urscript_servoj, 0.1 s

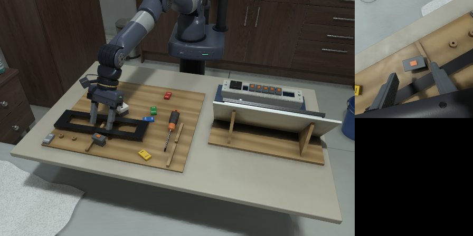R joints 16 75 25 -1 52 2, 804 -223 83, 45 -15 -88, -31 -95 0, 56. Torso joints 492. Base. Camera 1483 125 715, -76 -10 -64, -14 99 0
servoj([0.2868, 1.3136, 0.4313, -0.0208, 0.9034, 0.0382])
rq_move(125)
set_torso([0.492])
set_base([0.000, 0.000, 0.0000])

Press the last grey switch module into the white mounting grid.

servoj([0.2866, 1.3156, 0.4271, -0.0210, 0.9057, 0.0385])
